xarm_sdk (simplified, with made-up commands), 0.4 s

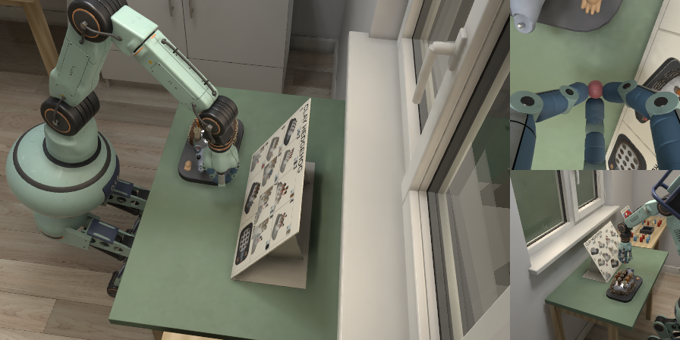R 412 -114 89, 1 0 -100, 94 -33 1, 9, tips 0 -15 146, 14 8 146, -5 3 146. Base. Camera 587 -961 1210, -6 62 -78, 99 13 2
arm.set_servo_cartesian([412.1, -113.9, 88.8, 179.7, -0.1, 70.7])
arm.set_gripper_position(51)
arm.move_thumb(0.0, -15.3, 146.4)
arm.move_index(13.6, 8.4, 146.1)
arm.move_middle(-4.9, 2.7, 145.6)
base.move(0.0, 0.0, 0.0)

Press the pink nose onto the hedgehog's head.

arm.set_servo_cartesian([372.7, -91.3, 109.1, 179.9, 0.0, 62.7])
arm.set_gripper_position(0)
arm.move_thumb(0.0, -13.3, 145.5)
arm.move_index(10.9, 6.0, 144.7)
arm.move_middle(-3.3, 2.1, 144.3)
base.move(0.1, -0.2, 0.0)
